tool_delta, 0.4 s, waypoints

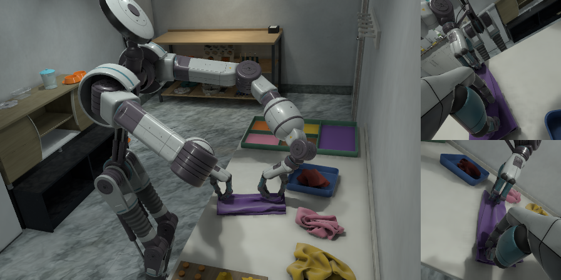R -23 985 1402, 0 100 0, 93 0 -37, 0, tips 21 51 152, 29 72 155, 5 68 153. L 205 977 1379, 0 100 0, 99 0 -12, 33, tips 22 -32 153, 29 -85 154, 6 -85 154. Base. Camera 1024, -3 45 89, 100 7 0

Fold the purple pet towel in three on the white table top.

R500500501t504526489i501478490m501493497 L500500522500500500502t500502500i500500500m500500500
